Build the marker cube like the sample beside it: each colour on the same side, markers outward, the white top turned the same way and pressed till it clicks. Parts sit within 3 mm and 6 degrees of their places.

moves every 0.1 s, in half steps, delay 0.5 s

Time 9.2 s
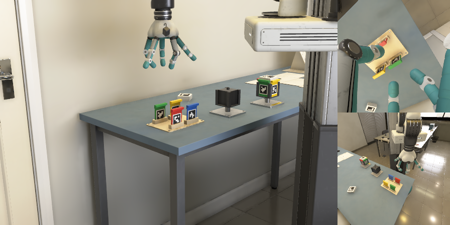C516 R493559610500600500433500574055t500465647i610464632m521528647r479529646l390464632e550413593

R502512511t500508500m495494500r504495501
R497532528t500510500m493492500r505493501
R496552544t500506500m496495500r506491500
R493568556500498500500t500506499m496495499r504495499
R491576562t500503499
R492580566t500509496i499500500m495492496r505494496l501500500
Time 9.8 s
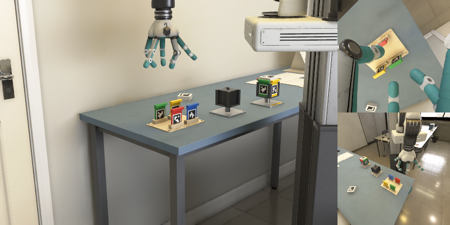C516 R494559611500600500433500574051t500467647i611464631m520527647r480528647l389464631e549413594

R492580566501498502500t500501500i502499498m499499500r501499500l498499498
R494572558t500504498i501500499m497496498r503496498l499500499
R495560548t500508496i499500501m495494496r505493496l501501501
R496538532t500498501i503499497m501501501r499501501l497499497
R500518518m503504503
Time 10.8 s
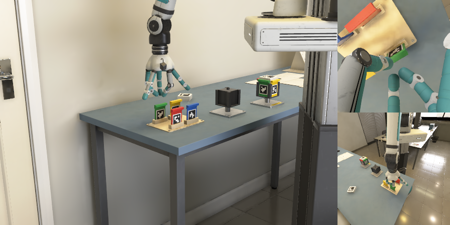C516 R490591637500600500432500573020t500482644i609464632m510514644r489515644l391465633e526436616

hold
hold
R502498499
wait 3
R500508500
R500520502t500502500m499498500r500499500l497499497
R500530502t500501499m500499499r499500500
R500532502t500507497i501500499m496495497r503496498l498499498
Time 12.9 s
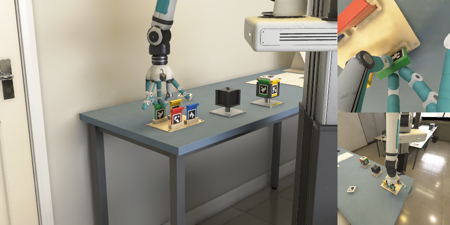C516 R489600637500600500432500573014t500486647i610465632m509512647r490513647l390464632e522442619

R502474500t500531476i494502505m484477481r515478481l505502504
R502446500i495502504m485477481l505501504
R504418501t500529477i495501504m486477481r514478481l503501502
R508400502500504500500i495501503
R519402507500512500500i496501503l501500501
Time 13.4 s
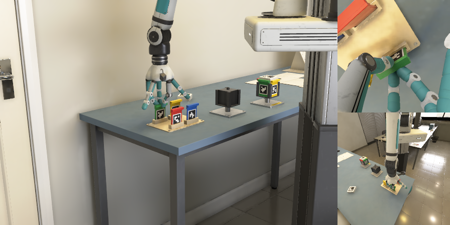C516 R489600637500600500432500573008t500488646i608465633m507510646r493510646l392465633e523442618

R541424518499528498500i497501502l503501502
R565450528499546498500i497501502l504501503
R586476537498560500500i499501501l502501502
R598492544500570500500i499501501m487476480
R604498546500574498500r513477481l499500499
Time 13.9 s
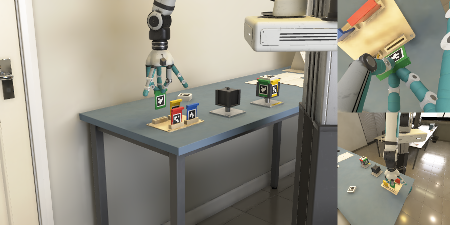C516 R490584637500600500432499574007t500489646i602467639m506510646r494510646l400467640e531430614

R604498546500576498500i501500499
R604500546498576500500
R604498546500574500500
R607498544500574500500
R603500541500572498500m488476481
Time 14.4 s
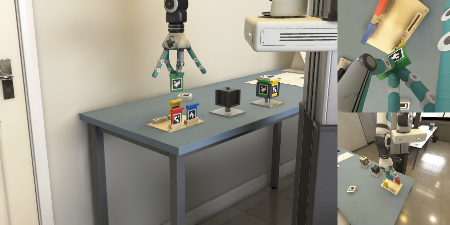C516 R510572647500600499478500598007t500489646i598468641m506510646r494510646l403469642e549419616

R590500538500564498500
R571498531500552498500
R545498519500532498500
R520500509500516498500
R506500501
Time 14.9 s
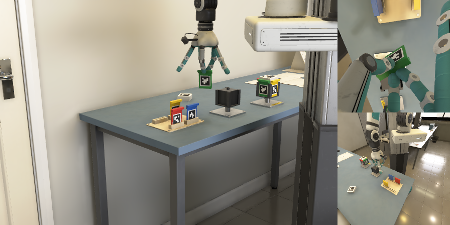C516 R538572659499600498546502589007t500489646i595469643m506510646r493510646l405469643e563417623

R502498500
hold
Ri504498497m489475481r512477481
R500500500
R498504500501500502500
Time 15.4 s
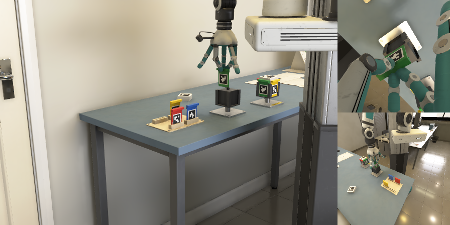C516 R552572664499600498573502568007t500488646i595470643m506510646r493510646l405469643e568417625

R498508500501500504500
R500510498501500504500
R500512500
R500512500
R498510500
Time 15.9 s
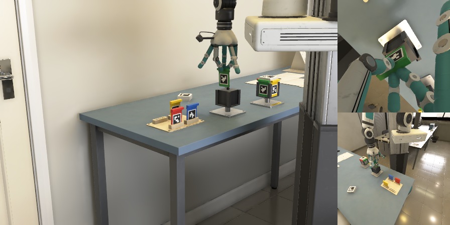C516 R552572665499600499573502568007t500488646i595469643m506510646r493510646l405469643e568417625

R500508498
R500508498m490475481r511476482
R500508498
R500508498
hold
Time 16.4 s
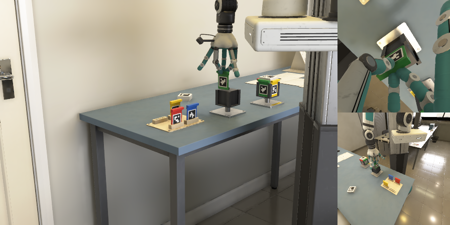C516 R551575665497600499573503568007t500488646i595469643m506510646r493510646l405469643e568419628

hold
R500500500
R500508500
R500518498
R500528498
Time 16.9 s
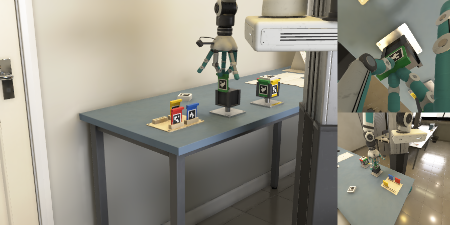C516 R551578665497600499573503568007t500488646i595469643m506510646r493510646l405469643e567421630

R500536500
R502540500
R502538500t500523484i503499498m493480487r509483488l496499498
R500528498t500508495i501500499m497493496r503493496l499500499
R500516498t500499500i501500500m500501500r499500500l501500500
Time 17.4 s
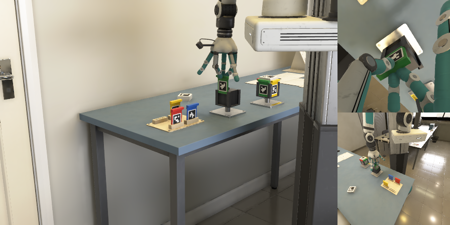C516 R551581664497600499573503568007t500488646i595469643m506510646r493510646l405469643e566423633

R500508498
Ri502499499m501500500r500500499l500500501
Rt500500499m501500499r500500499l499500500
Rt500498499i503499498m503502499r498502499l496499498
Rt500493500i507498495m506506500r495506500l492497495
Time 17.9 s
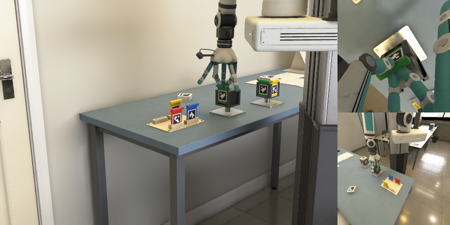C516 R551589665497600499573503568008t500488646i595469643m506510646r493510646l404469643e563429639

Rt500491500i509497494m507508500r494507500l492497494
Rt500494501i512496490m504505501r496505501l489496491
Ri508497493l491497493
R500494500i507498494
R500484498i507498494
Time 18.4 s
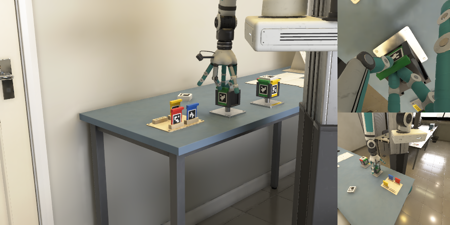C516 R551591665497600499573503568014t500484646i596469643m508513646r491512646l403469642e563430640

R493466496502492500500l496499496
R477446492500478500500l496499496
R458446486500460500500
R439466479500440498500
R426486476500428498500
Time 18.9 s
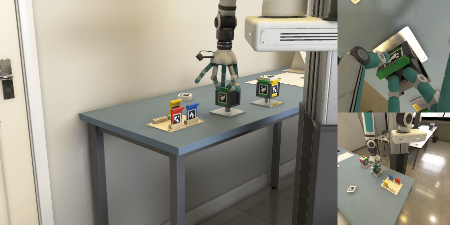C516 R551590665497600499573503568030t500477647i608465633m514519647r487518646l392465634e563429639

R417496478500422498500
R417498476500420500500
R417500476500420500500
R418506474500420500500
R418520474502420500500
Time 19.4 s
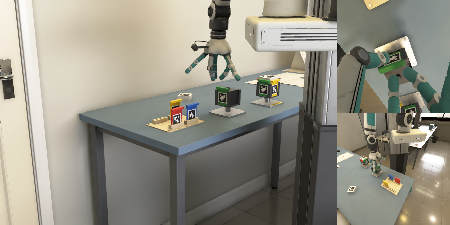C516 R543580662497600499551502586030t500477647i612464630m513519647r487518646l391465633e561422630

R424538475502426500500
R433556480502434500500
R450556486500452502500
R473540491500472502500
R491518496500488502500
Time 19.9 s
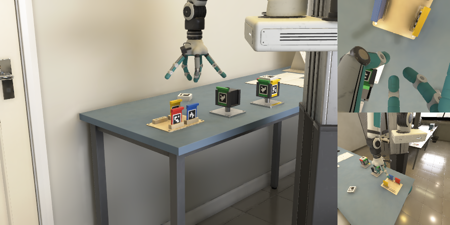C516 R518580655500600499472501596030t500477647i612464629m513519647r487518646l391465633e545426624

R499504498
hold
R502498500502500500500
hold
R500498498500500500500
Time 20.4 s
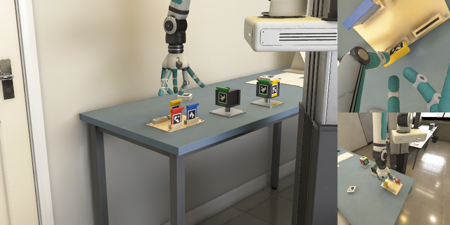C516 R504593651501600500432501573030t500477647i612464629m513519647r487518646l391465633e534436626

R500504498
R500514498
R502522499t500504500m498497500r502498500
R502526499t500504498m498498499r501498499
R502524500t500512494i496501503m494492495r506492495l498499498
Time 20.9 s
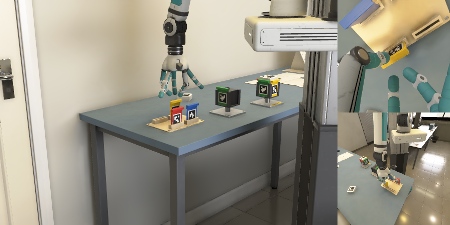C516 R504593651500600500432500573030t500477647i612464629m513519647r487518646l391465633e534436626

R502516500t500502500i501500500m499498500r501498500l496498496
R502508500t500501502m499498502r501499502
R502502499t500499503r500500503l496499496
Rt500503501m498497501r502497501
Rt500504500m497495500r503496500
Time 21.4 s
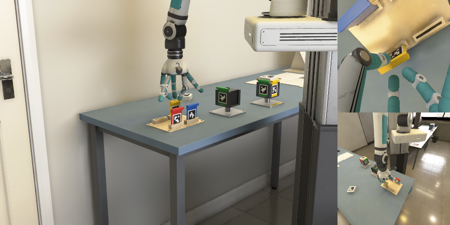C516 R504598651500600500432500573024t500481646i612464630m512516646r488517646l391465633e531441628

Rt500505500m496495500r503495500
Rt500501500m499498499r503495500
Rt500508495i499500501m495493495r504494496l497499497
Rt500520486i495501505m489485488r510486488l499500499
R502494499t500530477i494502505m484478481r515479480l502501502
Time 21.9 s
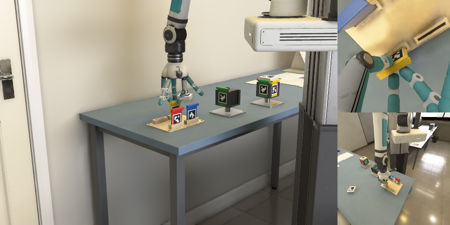C516 R504600651500600500432500573015t500485647i613464629m509513647r491513647l391465632e530441629

R502486499t500530476i494502505m485477480r515478480l505501504
R502464500t500529477i494502505l505501504
R502434500i494502505m486477481l505501504
R516408502i494502505
R537394507t500528478i494502504r514478481l503501502
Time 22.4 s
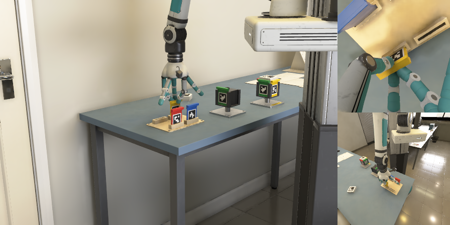C516 R504600651500600500432500573008t500488646i611464631m506510646r493510646l392465634e530441629

R569396514
R600410522
R621438527i497501502m487477481l503501502
R631468529499500498500i496501502
R633488530
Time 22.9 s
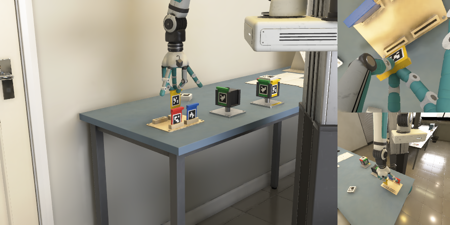C516 R506584651500600500432500573007t500488645i602467639m506510646r494510646l398467639e541427622

R633496530499500498500
R625504528499500498500i497501502r513477481
R611516525
R584524518
R551524510
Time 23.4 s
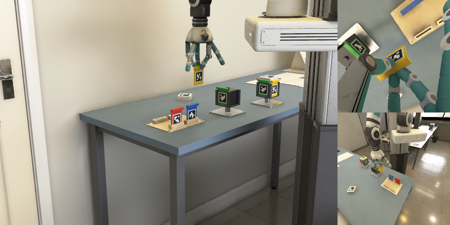C516 R534567658500600499432500573007t500488645i595469642m506510646r494510646l402468641e564415618

R523518506i500500499m488476482
R508510502
R502502500500500498500
Ri498501501
hold
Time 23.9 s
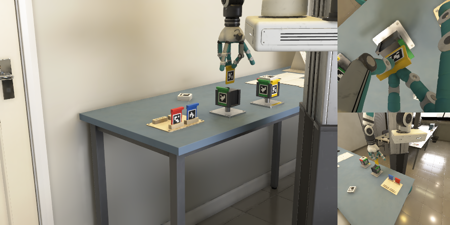C516 R562570664500600498432501573007t500488645i592470645m506510646r494510646l403468642e574416624

hold
hold
R499500498
hold
Rm489476482r512476481
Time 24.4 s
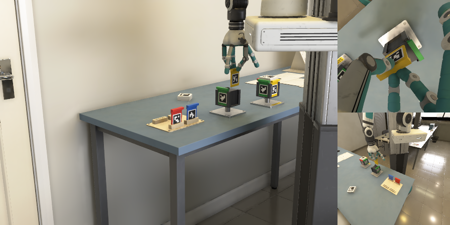C516 R564572664501600499432502573007t500488645i591471644m506510646r494510646l403468642e574416625

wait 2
R500504500
R499508498498500501500
R499510498
R500512498498500501500
R500512498m490475481
R500510500
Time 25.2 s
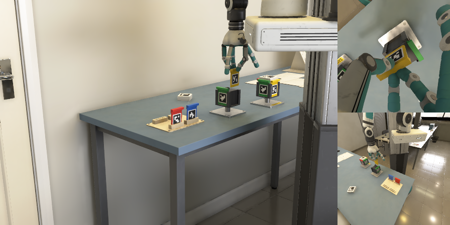C516 R564572664501600499432502573007t500488645i589471645m506510646r494510646l403468642e574416625

R500510500
R500510498
R500508498
R500506498
hold
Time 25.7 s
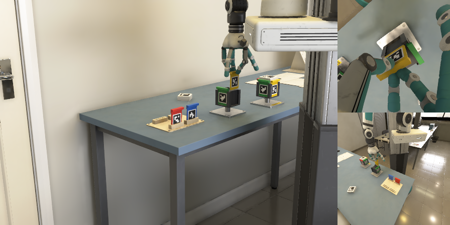C516 R563576664500600497432502573007t500488646i589471645m507509646r494510646l403468642e573419629

hold
R500500500
Rr511476481
hold
R500508498
